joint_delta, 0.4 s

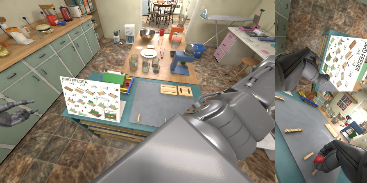R joints 24 99 -125 122 -58 -57 156, 96 -448 47, -1 0 -100, 92 -39 0, 22, tips 13 22 104, 18 57 105, 3 57 105, -11 51 102, -24 52 91. L joints 117 65 -118 108 117 -59 135, 504 201 356, 22 -89 -40, 2 -41 91, 25, tips 13 -13 105, 13 -66 106, 6 -37 62, -8 -34 56, -18 -33 50. Torso joints 882. Base. Head -35 52. Camera 113 -44 686, 50 -35 -79, -57 -82 0

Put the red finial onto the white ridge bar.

R489570553553513550479485t500509498i500495499m500495498r500500500l500500500 L499500500500500501500501t500500500i500500500m500500500r500500499l500500500 B500500500 E501500
